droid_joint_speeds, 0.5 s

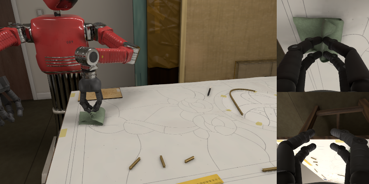R joints 89 13 -63 47 76 -82 -143, 750 -90 118, 21 32 -93, -97 16 -16, 32, tips 18 -24 147, 18 24 147, -18 24 147, -18 -24 147. L joints 81 29 -69 79 73 -100 -53, 614 180 55, -1 0 -100, 15 99 0, 0, tips 18 7 148, 18 -9 148, -18 -9 147, -18 8 148. Torso joints 323. Camera 1407 220 458, -90 19 -39, 21 98 0

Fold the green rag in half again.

[0.00, 0.00, 0.00, 0.00, 0.00, 0.00, 0.00, 0.75, 0.000, 0.000, 0.000, 0.000, 0.000, 0.000, 0.000, 0.000, 0.000, 0.000, 0.000, 0.000, -0.05, -0.08, -0.08, -0.02, -0.04, 0.10, 0.06, 1.00, 0.000, 0.000, 0.000, 0.000, 0.000, 0.000, 0.000, 0.000, 0.000, 0.000, 0.000, 0.000, 0.001]
